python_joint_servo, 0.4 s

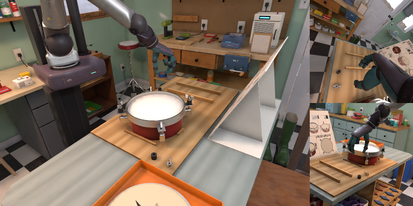R joints 8 30 46 111 9 19 -52, 427 299 140, 1 -1 -100, 32 95 0, 47, tips 15 15 125, 24 77 126, 6 77 125, -10 40 66, -21 39 60. Torso joints 753. Base. Camera 1039 -318 469, -64 58 -50, 69 72 -5
arm.servo_j([0.144, 0.531, 0.797, 1.932, 0.163, 0.329, -0.910])
arm.gripper.move(0.047)
arm.move_thumb(0.015, 0.015, 0.125)
arm.move_index(0.024, 0.077, 0.126)
arm.move_middle(0.006, 0.077, 0.125)
arm.move_ring(-0.010, 0.040, 0.066)
arm.move_little(-0.021, 0.039, 0.060)
torso.move(0.753)
base.move(0.000, 0.000, 0.000)

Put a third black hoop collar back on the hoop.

arm.servo_j([0.153, 0.658, 0.881, 1.970, 0.098, 0.321, -1.070])
arm.gripper.move(0.035)
arm.move_thumb(0.015, 0.021, 0.125)
arm.move_index(0.024, 0.072, 0.126)
arm.move_middle(0.006, 0.072, 0.125)
arm.move_ring(-0.011, 0.040, 0.066)
